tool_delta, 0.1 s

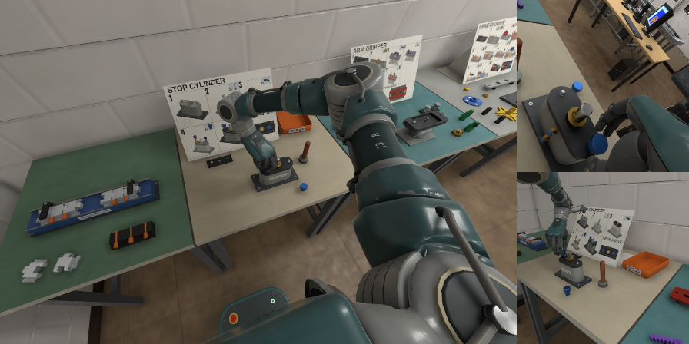R 17 549 419, 0 100 -1, 78 -1 -63, 34, tips 15 23 124, 24 71 125, 6 71 125, -10 40 66, -22 39 59. Base. Head -20 55. Camera 670, 0 82 57, 100 0 0

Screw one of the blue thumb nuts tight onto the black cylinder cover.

R500500499500500500497t500503500i500498500m500497500r500500500l500500500 B500500500
